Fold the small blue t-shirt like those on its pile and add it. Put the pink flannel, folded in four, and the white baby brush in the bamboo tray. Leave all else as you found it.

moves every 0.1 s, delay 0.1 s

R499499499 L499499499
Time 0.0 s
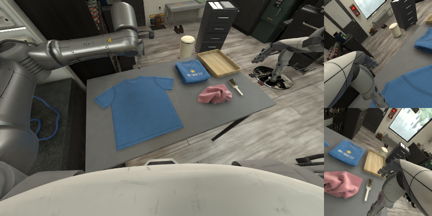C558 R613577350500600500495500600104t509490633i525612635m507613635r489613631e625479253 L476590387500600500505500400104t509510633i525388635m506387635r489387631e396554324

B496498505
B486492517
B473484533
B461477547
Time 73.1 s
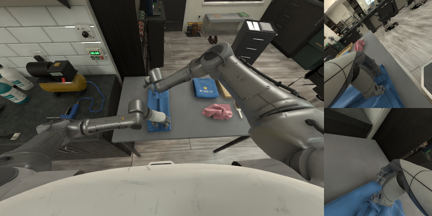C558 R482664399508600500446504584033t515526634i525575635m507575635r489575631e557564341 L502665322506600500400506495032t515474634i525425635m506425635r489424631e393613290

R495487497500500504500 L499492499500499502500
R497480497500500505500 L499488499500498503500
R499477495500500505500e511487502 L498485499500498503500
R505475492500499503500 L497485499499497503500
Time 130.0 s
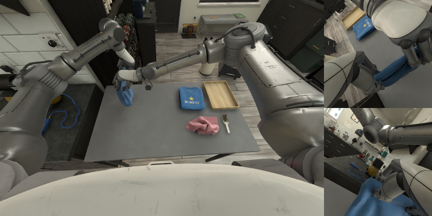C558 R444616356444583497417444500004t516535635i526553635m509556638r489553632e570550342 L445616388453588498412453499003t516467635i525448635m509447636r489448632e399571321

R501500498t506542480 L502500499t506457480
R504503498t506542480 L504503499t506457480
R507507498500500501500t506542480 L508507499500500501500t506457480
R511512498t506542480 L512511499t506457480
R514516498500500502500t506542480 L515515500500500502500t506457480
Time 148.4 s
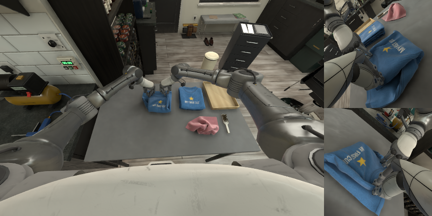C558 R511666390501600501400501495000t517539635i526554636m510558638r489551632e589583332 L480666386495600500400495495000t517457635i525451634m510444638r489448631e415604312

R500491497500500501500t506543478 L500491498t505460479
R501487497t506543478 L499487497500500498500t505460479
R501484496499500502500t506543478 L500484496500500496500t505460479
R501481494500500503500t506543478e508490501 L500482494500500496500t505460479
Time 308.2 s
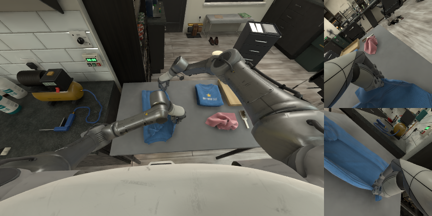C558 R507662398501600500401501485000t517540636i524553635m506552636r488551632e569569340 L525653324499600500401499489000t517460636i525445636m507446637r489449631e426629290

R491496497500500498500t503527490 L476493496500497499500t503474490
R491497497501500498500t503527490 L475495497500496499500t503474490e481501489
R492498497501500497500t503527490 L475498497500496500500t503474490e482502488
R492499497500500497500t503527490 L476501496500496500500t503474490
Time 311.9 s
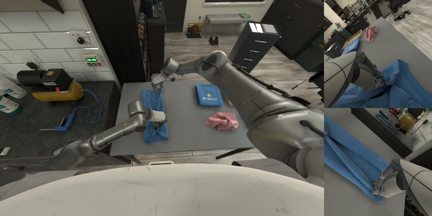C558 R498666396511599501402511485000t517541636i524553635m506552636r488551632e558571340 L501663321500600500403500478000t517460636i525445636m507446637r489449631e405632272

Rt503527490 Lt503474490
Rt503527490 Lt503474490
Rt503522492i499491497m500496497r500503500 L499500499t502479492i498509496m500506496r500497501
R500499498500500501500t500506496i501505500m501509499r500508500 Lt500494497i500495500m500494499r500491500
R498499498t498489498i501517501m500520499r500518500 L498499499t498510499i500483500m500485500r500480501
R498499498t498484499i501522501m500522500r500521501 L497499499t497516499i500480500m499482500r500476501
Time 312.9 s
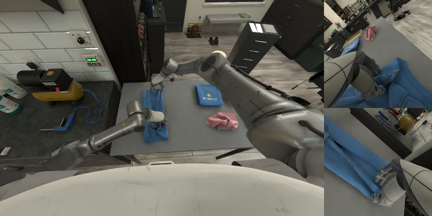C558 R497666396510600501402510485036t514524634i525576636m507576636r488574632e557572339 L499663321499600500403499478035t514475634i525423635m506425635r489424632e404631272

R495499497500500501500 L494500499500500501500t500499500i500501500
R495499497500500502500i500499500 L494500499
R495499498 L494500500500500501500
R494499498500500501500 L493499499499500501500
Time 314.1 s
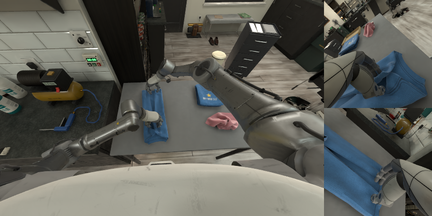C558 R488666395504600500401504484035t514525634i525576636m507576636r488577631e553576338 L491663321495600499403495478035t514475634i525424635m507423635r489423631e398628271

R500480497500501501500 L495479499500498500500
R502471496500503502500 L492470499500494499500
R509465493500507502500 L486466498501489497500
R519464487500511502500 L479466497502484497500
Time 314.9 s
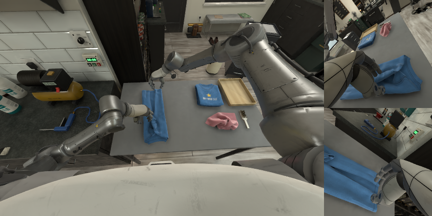C558 R498645388501600501400501506035t514525634i525576636m507576636r488577631e578549341 L477643321501600500413500451035t514475634i525424635m507423635r489423631e388625263

R514495490499505500500 L485497499500493501500e602559457
R513495493500504500500 L486499498499494502500e603542471
R511496493500504500500 L488499497499495502500e586523486
R506497495 L493500497499497502500e551509496
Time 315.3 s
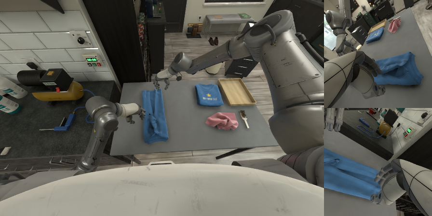C558 R505642383500600500401500516035t514525634i525576636m507576636r488577631e587543340 L468641321502600501419502441035t514475634i525424635m507423635r489423631e421644245

hold
L499500499
hold
hold
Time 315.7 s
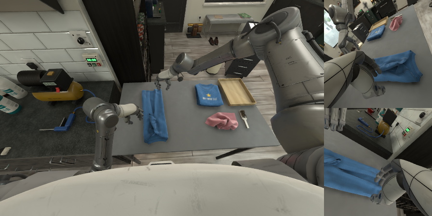C558 R506642382500600500402500518035t514525634i525576636m507576636r488577631e588541339 L466641320500600500421500439035t514475634i525424635m507423635r489423631e433647244

hold
B495502500
B483505499
B469509499
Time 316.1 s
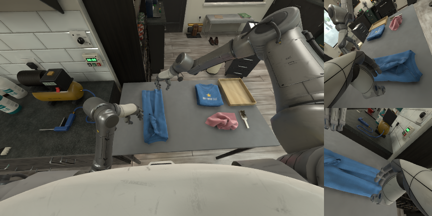C558 R506642382500600500402500518035t514525634i525576636m507576636r488577631e588541338 L466641320500600500421500439035t514475634i525424635m507423635r489423631e433647243

B462512499
B465511499
B479507499
hold
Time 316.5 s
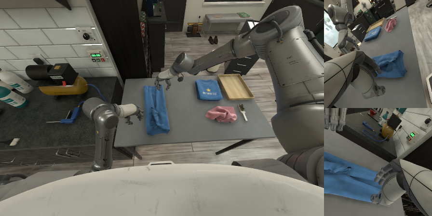C558 R506641381500600500402500518035t514525634i525576636m507576636r488577631e588541337 L466640320500600500421500439035t514475634i525424635m507423635r489423631e433647242

hold
hold
hold
hold
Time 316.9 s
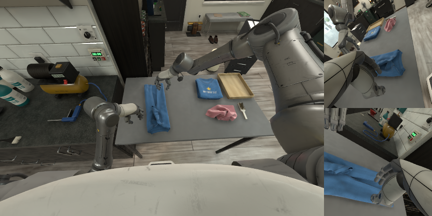C558 R506643382500600499402500518035t514525634i525576636m507576636r488577631e587542338 L466641320500600499421499439035t514475634i525424635m507423635r489423631e433647243

hold
hold
hold
hold
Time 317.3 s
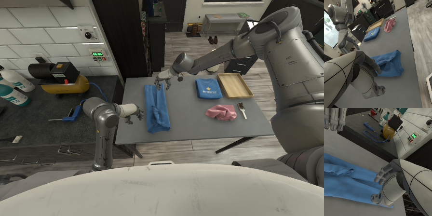C558 R506642382500600500402500518035t514525634i525576636m507576636r488577631e588541340 L467641321500600500421500439035t514475634i525424635m507423635r489423631e434647244

hold
R503498492500503500500t500499500i500502500m500501500r500501500 L501500498500498499500t500502500i500498500m500499500r500498500e497500499
R505499486500506501500t499496500i500504500m500504500r500504500 L502501498500495499500t499504500i500496500m500497500r500496500e494500497
R508499480499510502500 L504503499500493498500r500497500e491499494
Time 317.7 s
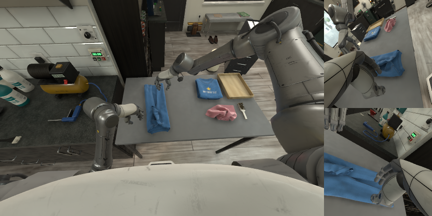C558 R506642381500600500402500519036t514525634i525576636m507577636r488577631e589541339 L467641320501600500422500438036t514475634i525423635m507423635r489422631e433647243

R511500476498513502500 L506505499500491497500e490499491
R513500471498515502500 L508507499500489497500e491499489
R512501467498516502500 L508507499500487497500e493499488
R510500465498517502500 L508507499500487496500e494499488
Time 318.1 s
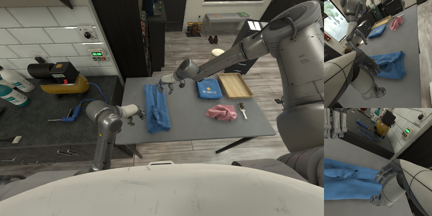C558 R510642374498600498406499534043t514521634i525580636m507580636r488581631e596537336 L469643320503600499429502430042t514479634i525420635m507420635r489419631e429647239

R508501465498517502500 L509508499500487496500e495499488
R506502465499517503500 L509509499500487496500e496499488
R504503464499517503500 L509508499500486496500e497499487
R503505463499517503500 L509507497501487496500e499500486
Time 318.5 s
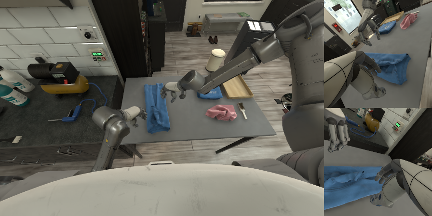C558 R514643358493600497419496559043t514521634i525580636m507580636r488581631e602536333 L473647321509600500446505416043t514479634i525420635m507420635r489419631e427646234

R502507463499517503500 L510508496501487497500e500500485
R501509462500517504500 L510509495501487497500e503500484
R501511462500517504500e512543495 L510509494502487497500e510500482
R501514462500517504500 L511510494502487497500e512500481
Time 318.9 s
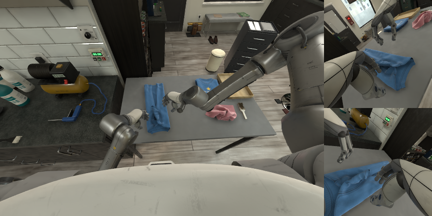C558 R515645345488599498434493575043t514521634i525580636m507580636r488581631e606543332 L477650320513599502461507408043t514479634i525420635m507420635r489419631e428646228

R501515463500516503500 L511511494501487497500e508499484
R498518466501515503500 L510512495501488498500e503498487
R496520470502513502500 L508513496502489499500e501499490
R494520476502510501500 L507512497502491499500e500499493
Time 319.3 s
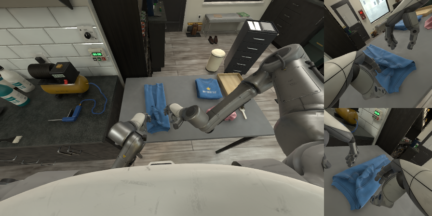C558 R515652328482598503457490590043t514521634i525580636m507580636r488581631e607563331 L482655318517598507482510402043t514479634i525420635m507420635r489419631e431646221

R495517483501507500500 L505509497501494499500e499499495
R496510491 L502505498501497500500e500499498
R498503496
L500500499
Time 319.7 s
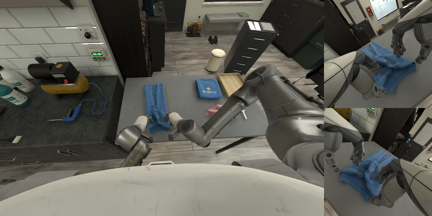C558 R514658321481598506468488594043t514521634i525580636m507580636r488581631e603577329 L484659318517598510491512401043t514479634i525420635m507420635r489419631e431645218

hold
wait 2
R499500499 L499499499
R498500500 L498500499
hold
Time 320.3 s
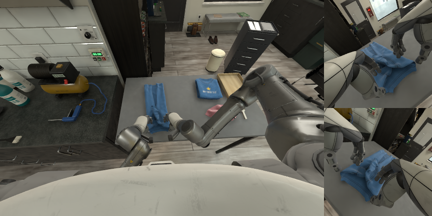C558 R513659321482598506467488594043t514521634i525580636m507580636r488581631e603577329 L484659318516598511491512401043t514479634i525420635m507420635r489419631e431645218

hold
hold
R500503499 L500502500
R500506499 L501505500
R500510500501500500500 L501510500
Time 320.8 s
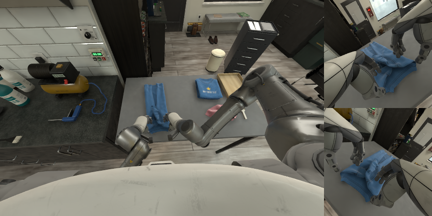C558 R513659321482598506467488594043t514521634i525580636m507580636r488581631e602578329 L484659318516598511491512401043t514479634i525420635m507420635r489419631e431645218

R499512501 L501512499501500500500
R499514500 L501514500
R499513500501500501500 L501514500
R500511500 L501512500501500499500
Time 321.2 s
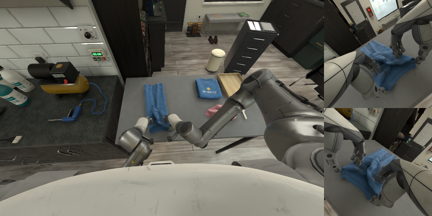C558 R513664322482598507467487594043t514521634i525580636m507580636r488581631e602581328 L484664318516598512491513401043t514479634i525420635m507420635r489419631e431645216

R500508500 L501507500
R500504500 L500503499
hold
hold
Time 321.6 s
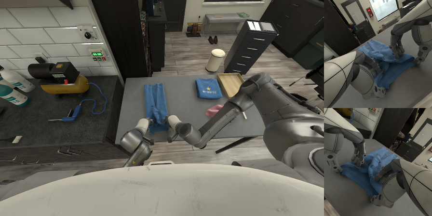C558 R513668322481598508467486594043t514521634i525580636m507580636r488581631e602584327 L485668319517598512491514401042t514478634i525420635m507420635r489419631e430645215

Lt500501500
Rt501503500i500498500m500497500r500499500 Lt500498500i500502500m500502500r500502500
R499501500t501506500i500494500m500494500r500495500 L500501501t501495500i500505500m500505500r500505500
R499501501 L500501502m500505500r500505500
R499501502t501506500i500494500m500494500r500495500e496499502 L500501502t501495500i500505500m500505500r500505500
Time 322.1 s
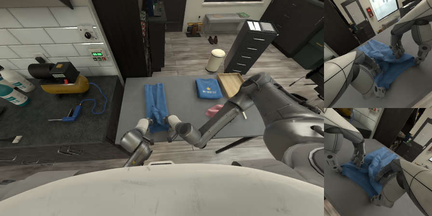C558 R513668322481598507467487594039t514522634i525578636m507578636r488579631e602584327 L485668319517598512491514401039t514478634i525422635m507422635r489421631e430645215

R499501502t501505500i500494500m500494500r500495500 L500501502t501496500i500505500m500505500r500505500
R499501502t501505500i500494500m500494500 L499501502t501496500i500505500m500505500r500505500
R499501502t501505500i500494500m500494500r500496500 L499501502t501495500i500505500m500505500r500505500
R499501502t501505500i500494500m500494500r500496500 L500501502t501495500i500505500m500506500r500505500
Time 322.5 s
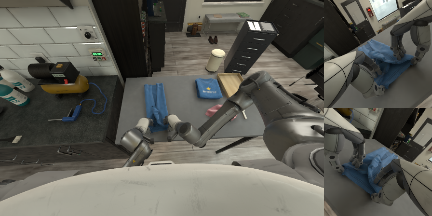C558 R512668323481598507467486594026t515528634i525570636m507571636r488573631e601583328 L485668320517598512491514401029t515473634i525428635m507428636r489428631e431645216

Rt501505500i500494500m500493499r500496500 L500501502t501495500i500505500m500506500r500505500
R499500501t501505500i500494500m500493499r500496500 L500500502t501495500i500505500m500506500r500505500
R499500501t501505500i500493500m500493500r500496500 L500500502t501495500i500505500m500506500r500505500
Rt501506500i500493500m500494500r500496500 Lt501495500i500505500m500506500r500505500
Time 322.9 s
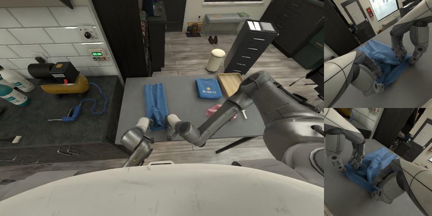C558 R512668324481598508467486594014t516533635i525563636m507564636r488568631e601583328 L485668321517598512491514401017t515468634i525434636m507435636r489434631e431645217

R499501500t501506499i499493499m500493499r500496500 L499500501t501495500i500506500m500506499r500505500
R499501501t501507500i499492499m500493499r500495500 L499501501t501495500i500506500m500507499r500505500
Rt501507499m500498499r500495500 L500501502t501494500i500506500m500507499r500506500
R500501501t501503499i500497499m499498499r500495500 Lt501494500i500506500m500506500r500506500
